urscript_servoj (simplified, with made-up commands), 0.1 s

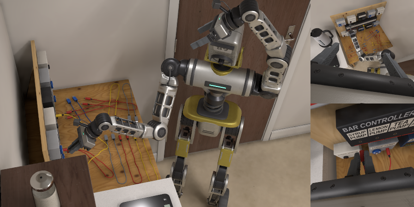R joints 40 0 45 99 -36 -78 2, 463 -571 156, 35 -63 -70, -87 -49 0, 11. L joints 155 0 -85 37 -22 93 -25, 273 -103 735, 4 -75 -67, -99 6 -12, 110. Torso joints 473. Base. Camera 1516 1 1646, -69 -14 -71, -24 97 5
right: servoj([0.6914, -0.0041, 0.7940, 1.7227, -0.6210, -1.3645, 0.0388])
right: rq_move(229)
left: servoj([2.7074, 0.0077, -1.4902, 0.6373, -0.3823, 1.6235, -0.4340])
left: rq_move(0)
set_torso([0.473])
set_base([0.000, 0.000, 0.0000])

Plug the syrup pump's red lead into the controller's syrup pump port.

right: servoj([0.7149, 0.0312, 0.8012, 1.6672, -0.6127, -1.3491, 0.0427])
right: rq_move(254)
left: servoj([2.7076, 0.0091, -1.4901, 0.6394, -0.3823, 1.6228, -0.4337])
